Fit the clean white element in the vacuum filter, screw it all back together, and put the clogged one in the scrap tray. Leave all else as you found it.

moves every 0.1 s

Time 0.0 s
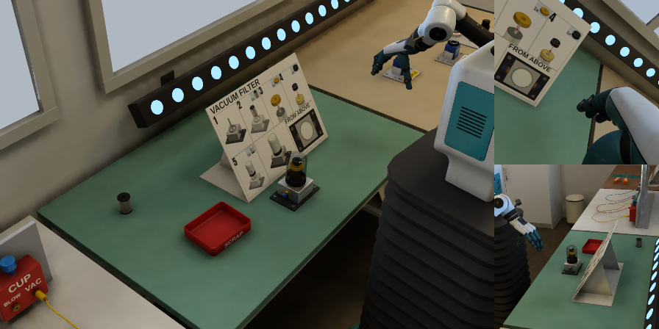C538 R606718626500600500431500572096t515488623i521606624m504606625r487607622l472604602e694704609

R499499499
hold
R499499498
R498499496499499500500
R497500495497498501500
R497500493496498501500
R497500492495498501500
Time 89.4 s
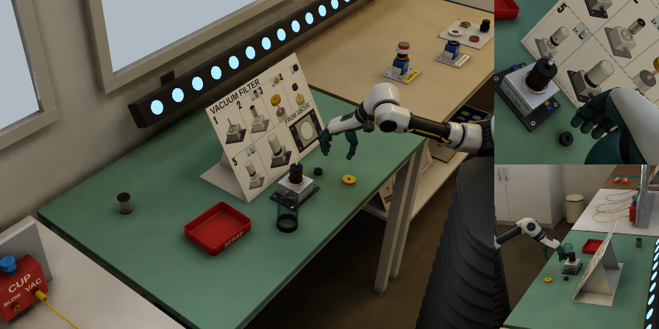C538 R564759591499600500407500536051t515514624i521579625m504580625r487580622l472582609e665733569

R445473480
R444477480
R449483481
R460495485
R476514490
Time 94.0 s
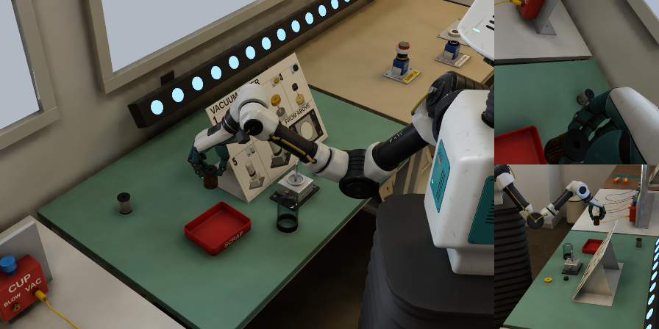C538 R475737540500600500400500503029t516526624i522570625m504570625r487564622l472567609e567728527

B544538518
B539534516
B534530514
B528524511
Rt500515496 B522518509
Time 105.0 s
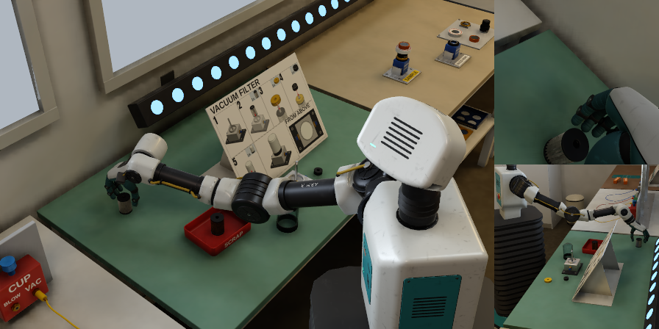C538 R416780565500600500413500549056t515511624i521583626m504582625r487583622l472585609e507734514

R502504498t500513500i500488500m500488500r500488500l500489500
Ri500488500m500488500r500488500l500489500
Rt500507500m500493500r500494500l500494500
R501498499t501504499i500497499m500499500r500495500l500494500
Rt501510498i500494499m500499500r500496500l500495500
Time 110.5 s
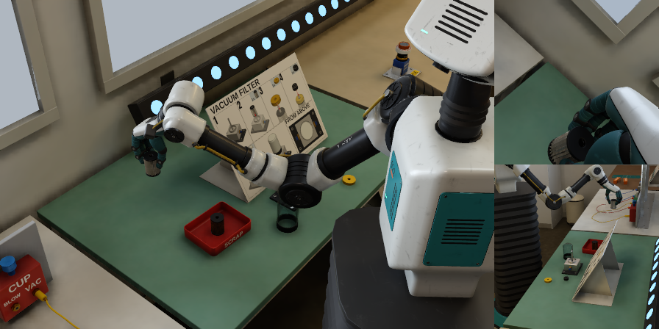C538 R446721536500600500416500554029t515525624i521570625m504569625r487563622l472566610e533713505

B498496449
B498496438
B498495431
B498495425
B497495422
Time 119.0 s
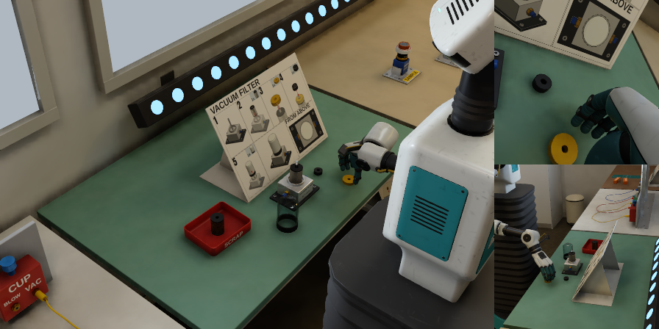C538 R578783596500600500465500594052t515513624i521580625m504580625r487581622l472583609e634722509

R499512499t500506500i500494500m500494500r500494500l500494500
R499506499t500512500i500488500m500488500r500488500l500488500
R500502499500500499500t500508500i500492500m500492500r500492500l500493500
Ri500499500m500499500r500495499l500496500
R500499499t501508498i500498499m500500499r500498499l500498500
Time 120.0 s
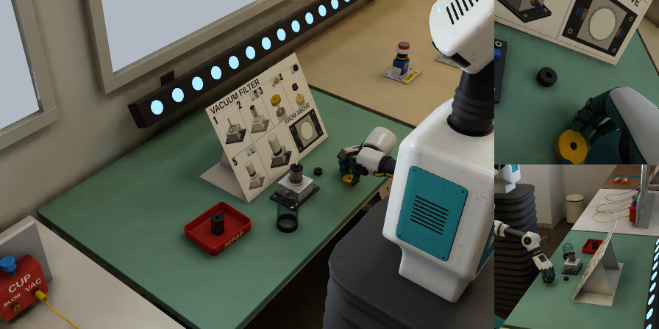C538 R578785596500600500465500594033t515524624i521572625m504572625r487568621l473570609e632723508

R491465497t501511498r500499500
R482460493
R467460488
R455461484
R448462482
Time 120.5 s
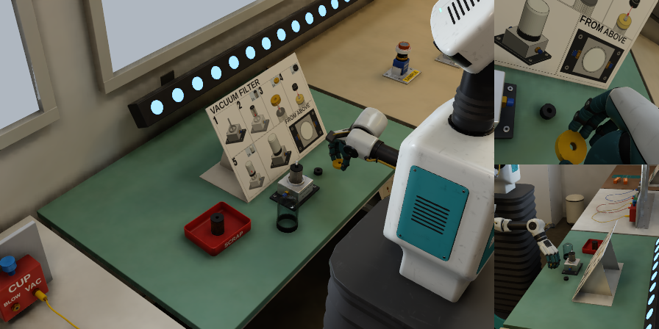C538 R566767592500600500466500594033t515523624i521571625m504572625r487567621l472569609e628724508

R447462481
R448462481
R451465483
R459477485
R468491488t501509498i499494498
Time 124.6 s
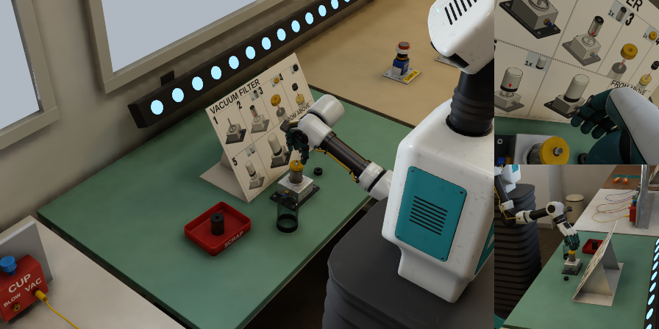C538 R538752584500600500459500591051t515514625i521580625m503580626r487580621l473583609e598726503

R521512523500466500500t500506500i500495500m501495500r500496500l500496500
R525524527500461500500r500495500
R526527529500460501500t500505500i500495500m500495500l500496500
R524526527500463501500t500504500i500499500m500499500l500497500
R522523526500466501500t500501500i500499500m500499500l500499500
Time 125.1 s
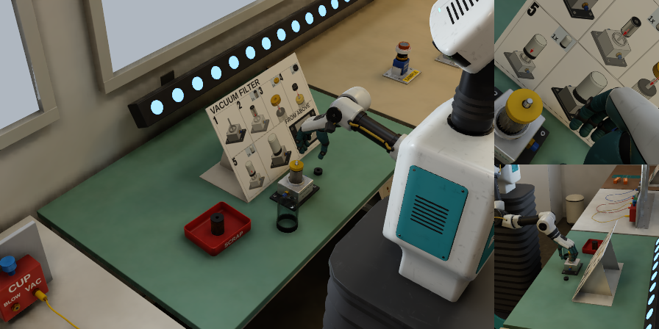C538 R550763597501600500412501548040t515520625i521575625m504575625r487576621l473579609e617718522

R519523522500471501500l500498500
R514524515500479501500t500499500
R508524508500487500500
R503522502
R501516499
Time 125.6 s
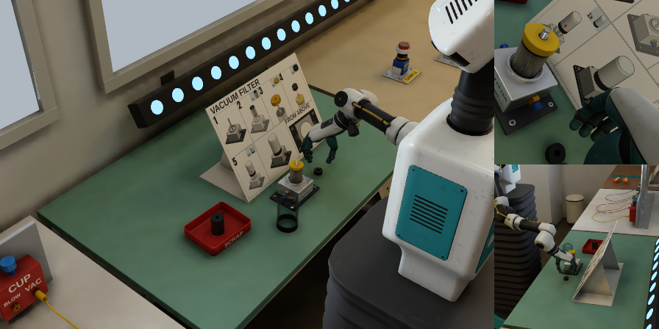C538 R556776605500600499401500516040t515520625i521575625m504574625r487576621l473577609e611710532

R501508498
hold
hold
hold
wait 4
R500507499
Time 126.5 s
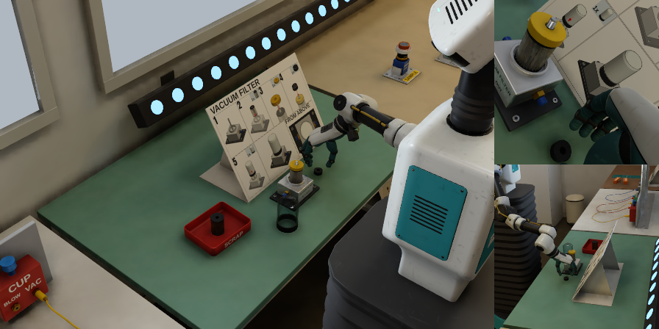C538 R556779605500600500401501517040t515520625i521575625m504574625r487576621l473577609e610710532

R501515500
R500517500
R499512499t500506500i500494500m500494500r500495500l500495500
R500506498501500501500t500512500i500488500m500488500r500489500l500489500
R501501498t500512500i500488500m500488500r500489500l500489500
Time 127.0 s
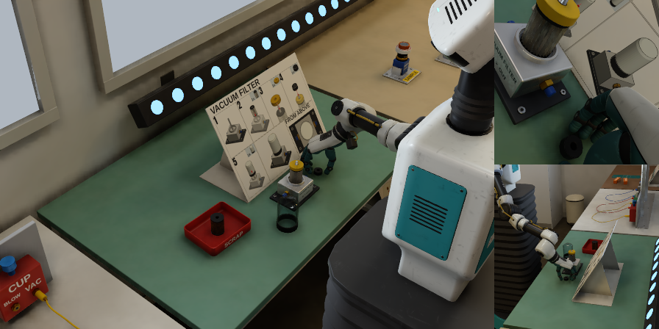C538 R556786605500600500401500517030t515524625i521569625m504569626r487571621l473572609e604708534

Rt500504499i500498499m500499499l500493500
Rt501508498i500497499m500499499r500494500l500495500
Rt501514496i499494498m500498499
Ri499492498m500496499
R500496498t501513496i499490497m500495498l500499500
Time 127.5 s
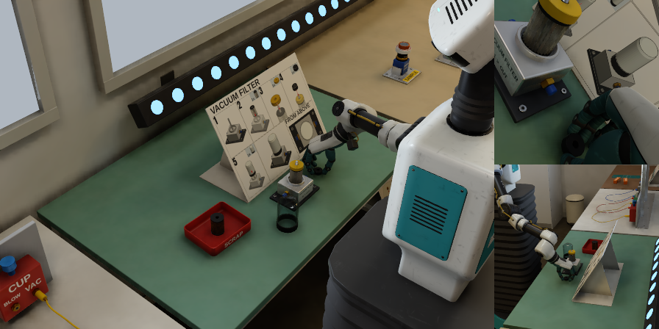C538 R556787605500600500401500517020t515531624i521566625m504565625r487561621l473563609e604708534

R500485498t501513496m500494498r500499500l500499500
R500473498
R500460499t501514496i500490498
R500453498500499500500
R497452496500493500500
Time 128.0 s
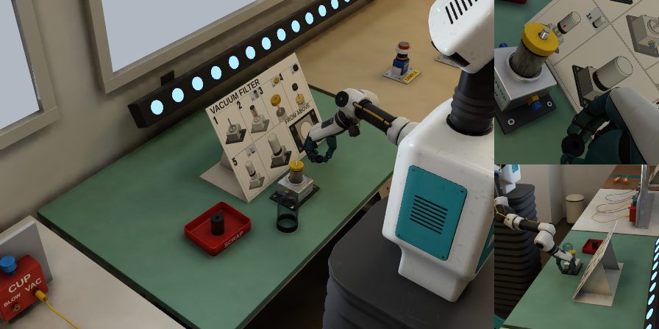C538 R556772605500600501401500516019t515531624i521565625m504564625r487560621l473562609e613710532

R491458493499484500500i499490497
R484464490499473499500
R479471485498463499500
R476475478499458499500
R475475471499456500500
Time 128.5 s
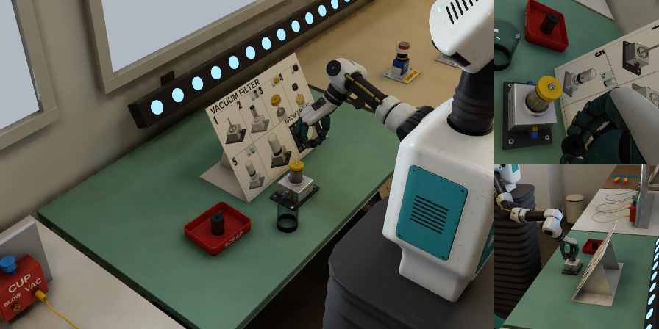C538 R548755599501600500406501466019t515531624i521565625m504564625r487560621l473562609e603703539

R475476464500456501500
R476478460500458501500
R480488464500465501500
R486500474499476500500
R493512486499487500500
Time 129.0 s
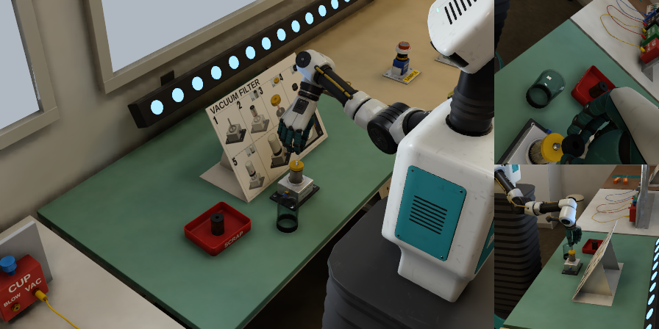C538 R538749583500600501445500416019t515531624i521565625m504564625r487560621l473562609e586700537

R497516494
R500512498
R500503499500500500500
hold
R500498497
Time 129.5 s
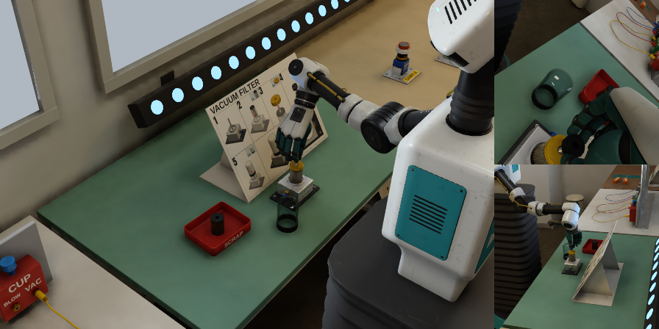C538 R537754582500600500449500414019t515531624i521565625m504564625r487560621l473562609e583699536

hold
hold
hold
R501500499
R502502499
R502504499
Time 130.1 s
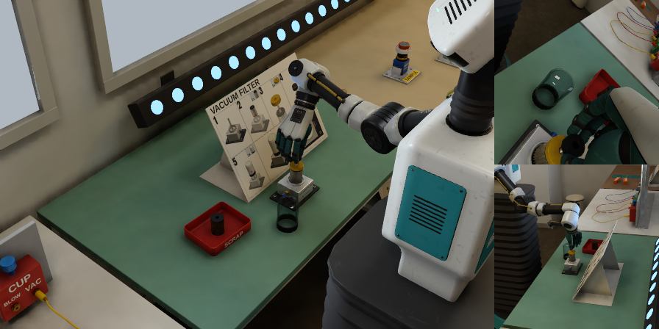C538 R537755582500600500449500414019t515531624i521565625m504564625r487560621l473562609e583699536

R501504498
R500504498
R500503498
R500501498
hold
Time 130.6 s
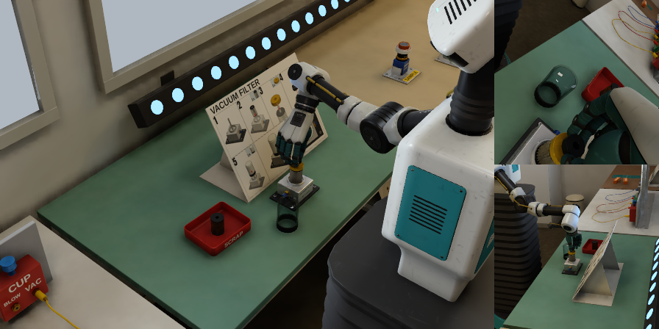C538 R537758582500600500449500414019t515530624i521565625m504564625r487560621l473562609e583699536

hold
hold
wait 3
R501499498501516500500
R501499497501532500500
R502499497500543500500
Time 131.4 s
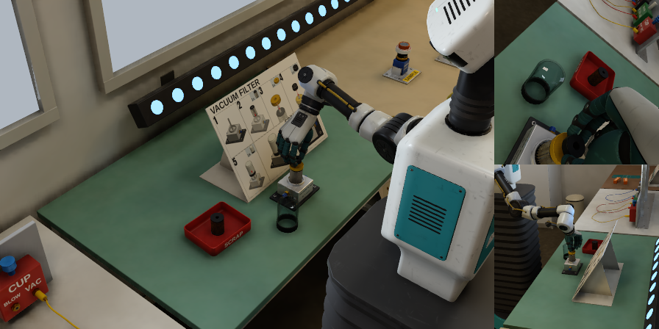C538 R537758582500600501426501432019t513530624i521565625m504564625r487560621l473562609e591705533

R501499497500548500500t504515496m501494498
R501499497500553500500
R500499497500555501500
R500499497500555501500
R500499496500555501500
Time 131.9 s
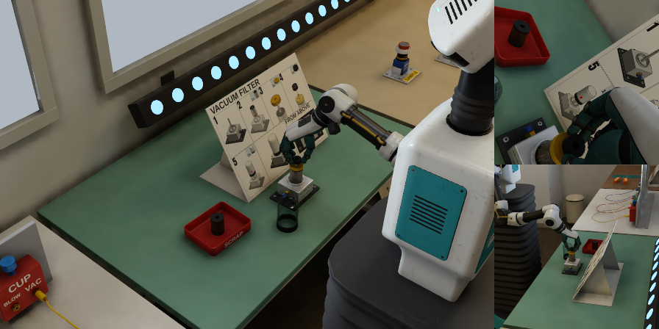C538 R537758582500600500402500520019t514531624i521565625m504565625r487560621l473562609e611719520

R500499497500555500500
R499499497501555500500
R499499497501556500500
R499499497500556499500
R499499498500559499500
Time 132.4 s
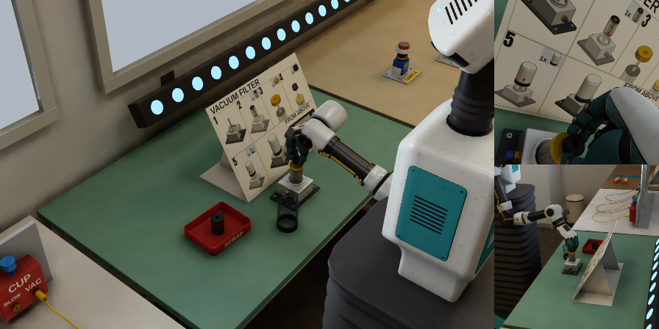C538 R537758581499600499462501592019t515532624i521566625m504565625r487560621l473562609e600727501

R499499498500562499500
R499499499501563499500
R498499499500564499500
R499499499500563499500
R499499500500562499500
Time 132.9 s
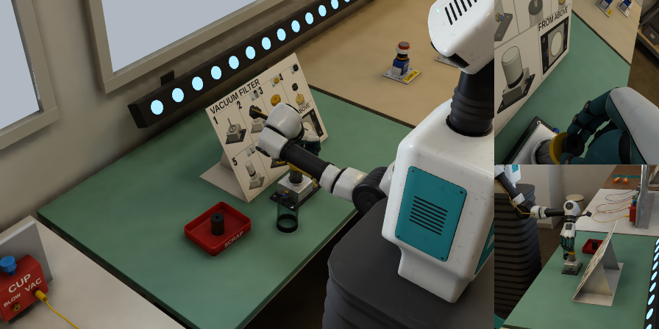C538 R536758582499600500566501575019t516531624i521566625m504564625r487560621l473562609e575720501

R499498500500558499500
R500498500500549499500t501509497i499493498m500496498
R501498499500531499500t501502500i500498500m500499500
R501498498500507500500t501499500i500502500m500502500r500502500l500502500
R501498497500479500500t501497500i500504500m500504500r500504500l500504500
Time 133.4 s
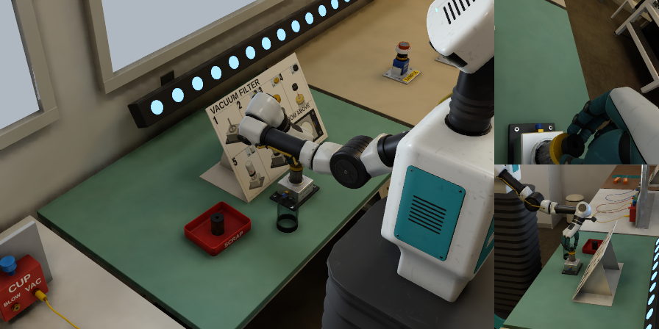C538 R536758582500600500595500532022t516529625i521567626m504566625r487561621l473563609e563706513

R501499496500456500500t501493500i500507500m500507500r500510500l500509500
R502498496500443500500t499492500i500507500m500507500r500510500l500510500
R502498498500439500500t499494500i500502500m500503500
R502498499501438500500t499498500i500499500
R501498500501438500500
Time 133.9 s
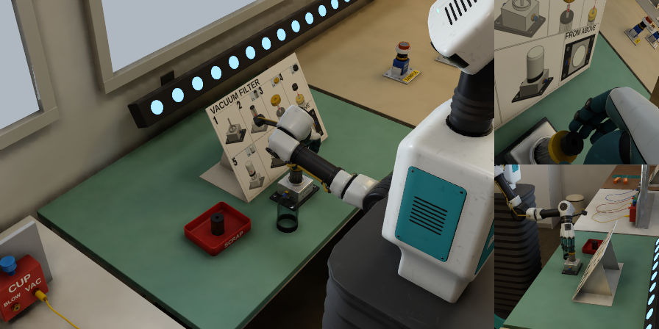C538 R537758581500600499522501597035t515522625i521572625m504572625r487571621l472573609e581723498

R501498500501438500500
R500497500501438500500
R500498499500440501500
R500497499500444501500
R500498500500446501500
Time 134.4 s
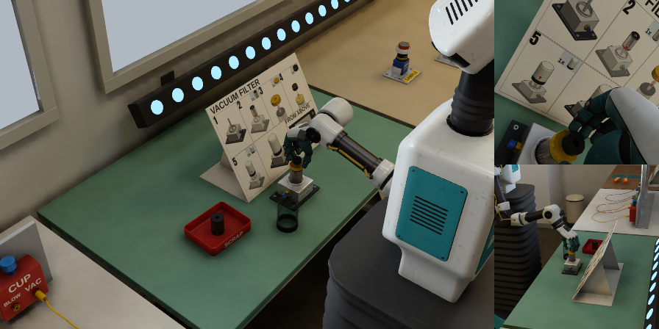C538 R537758581501600501426500567034t515522625i521571626m504572625r487571621l473573609e604727505

R499498500500445501500
R499498500499445500500
R500497500499445500500
R500497501499445501500
R500497501499445501500
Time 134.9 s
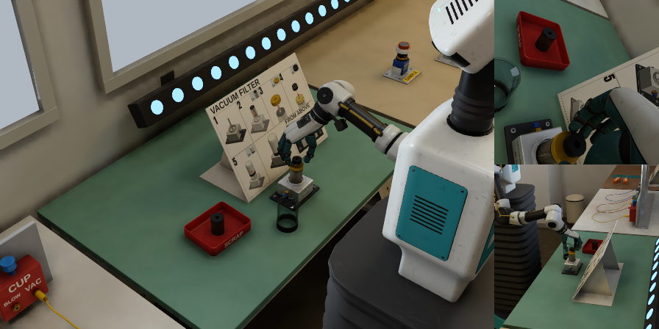C538 R537758582501600501403501476034t515522625i521571626m504572625r487571621l472573609e608716524

R499497500499447500500
R498497499499451500500
R498497499499454500500
R500496498499465500500t500506500i500495500m500490500r500490500l500490500
R500496497499480500500
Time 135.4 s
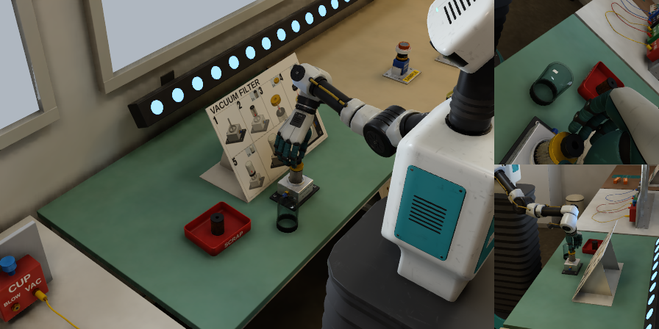C538 R537758582499600500446500416028t515525625i521569626m504567626r487567622l472569610e585701535

R501497498500492499500t500506500i500494500m500495500r500495500l500495500
Rt500505500i500494500m500497500r500497500l500498500
Rt500501500i500499500m500499500r500497500l500497500
Rt500506498i500497499m500496499r500496500l500496500
Rt501511497i500494498m500495498
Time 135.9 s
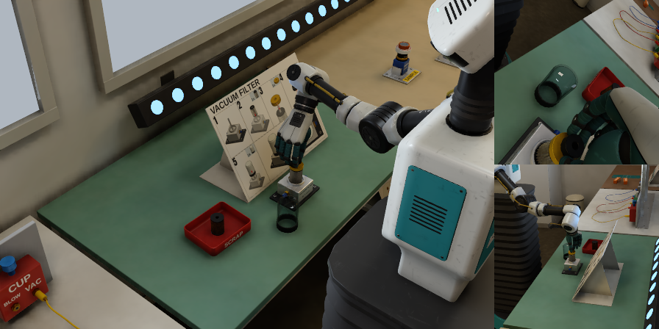C538 R537758582500600500449500414021t515528624i521566626m504564626r487560621l472562610e582699536

R501498499500509500500t501516495i499492497m500494497
R501498498500525500500
R502497498500537500500t502516495i499491497m500494498r500498500l500498500
R502497498500545501500i500490497
R501498498500550501500m501493498
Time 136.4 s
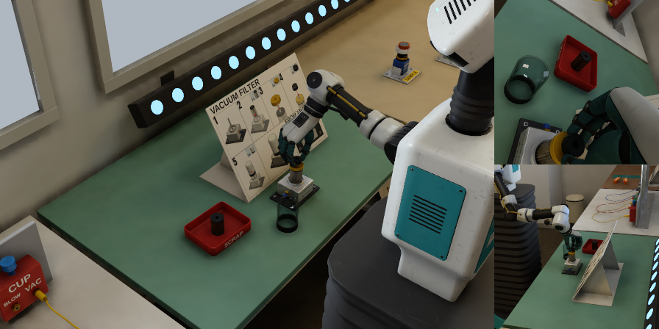C538 R537758582500600500411500454019t514530624i521566625m503564626r487558621l472560610e598710531

R500498497500553500500
R500498497500555500500
R500498497501556500500
R500498497501555501500
R500498497501555500500
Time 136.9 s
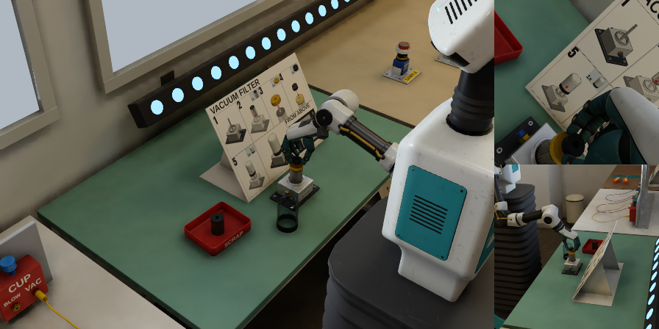C538 R537758582500600500412500547019t514531624i522566625m504564626r487558621l472560610e611723514

R500498498501555500500
R500498498501555500500
R500498498500557499500
R500498498500561499500
R499498498500562499500
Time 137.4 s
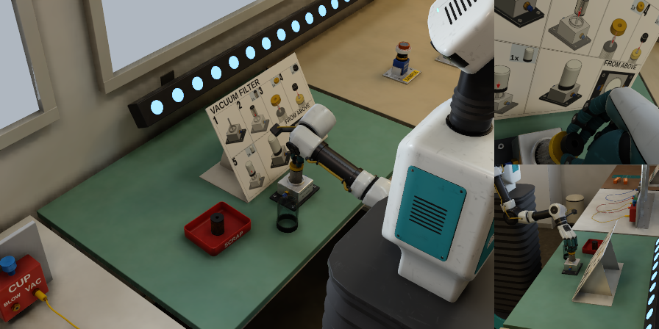C538 R537758582499600499495501600019t515531624i522566625m504563626r487558621l472560610e593727498

R499498498500563499500
R499498498500563499500
R499498499500562498500
R499497499500560498500
R499497499500556499500t503513497i498490498
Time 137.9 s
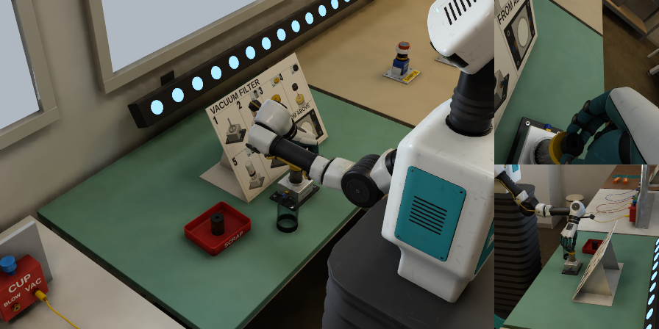C538 R536758582500600500586500551019t515530624i522566625m504563626r487558621l472560610e569714506

R500497499500540499500t501506499i499496499m500497499
R501497498500520500500t500499500i500501500m500501500
R501497498500492500500t500498500i501503500m500503500r500503500l500503500
R500498498500466500500t500496500i501505500m500505500r500505500l500505500
R500498498500449500500t500494500i500507500m500509500r500512500l501511500
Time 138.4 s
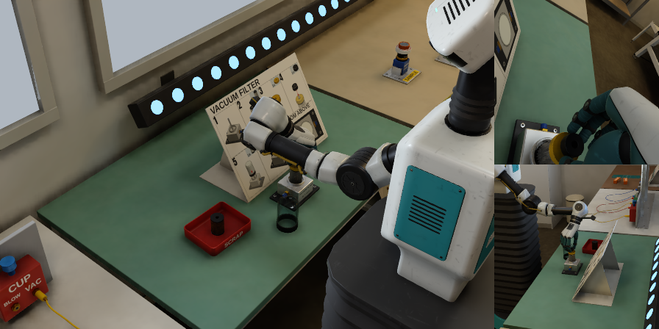C538 R536758582500600500584500555026t515527624i522570625m504567626r487561621l472563610e567711509

R501498497500442500500i499504500m500507500r500512500l500510500
R502498498500439500500t500497500i499500500m500503500l500509500
R501499499501438500500
R501499500501437500500
R501498500501436500500
